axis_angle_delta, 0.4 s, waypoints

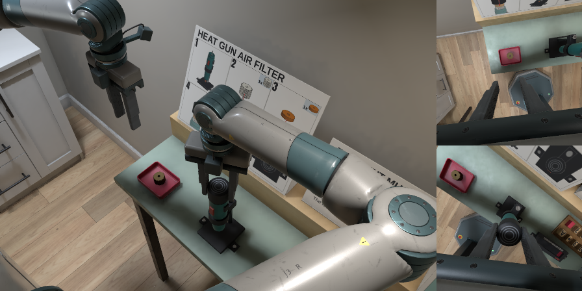R 508 -124 212, 0 0 -100, 31 -95 0, 51. L 509 139 302, 0 0 -100, -15 -99 0, 48. Camera 125 -387 923, 53 37 -76, 57 -82 0

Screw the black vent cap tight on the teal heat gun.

right position: 0.1 -0.1 -0.1; rotation: -0.01 -0.01 -1.00 59.8; gripper: 4.2
left position: 0.0 0.0 0.0; rotation: 0.12 -0.99 -0.10 0.1
